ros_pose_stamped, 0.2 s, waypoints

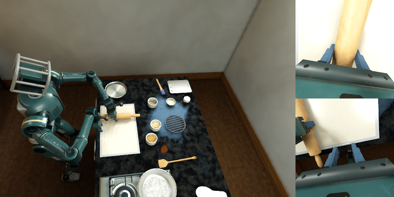R 422 -146 140, 20 0 -98, 1 -100 0, 40. L 534 17 24, 24 0 -97, 0 -100 0, 55. Base. Camera 554 -949 1452, 15 62 -77, 99 -14 8
right_pose: {position: {x: 0.4223, y: -0.1458, z: 0.1401}, orientation: {x: 0.995, y: 0.004, z: 0.103, w: 0.000}}
right_gripper: {position: 0.0399}
left_pose: {position: {x: 0.5337, y: 0.0165, z: 0.0243}, orientation: {x: -0.992, y: -0.001, z: -0.123, w: 0.002}}
left_gripper: {position: 0.0552}
base: {forward: 0.0000, left: 0.0000, turn_left: 0.000}

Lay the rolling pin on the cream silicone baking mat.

right_pose: {position: {x: 0.4216, y: -0.1459, z: 0.1403}, orientation: {x: 0.995, y: 0.003, z: 0.100, w: -0.001}}
left_pose: {position: {x: 0.5342, y: 0.0173, z: 0.0215}, orientation: {x: -0.992, y: 0.004, z: -0.122, w: 0.001}}
left_gripper: {position: 0.0774}
base: {forward: -0.0001, left: 0.0001, turn_left: 0.000}
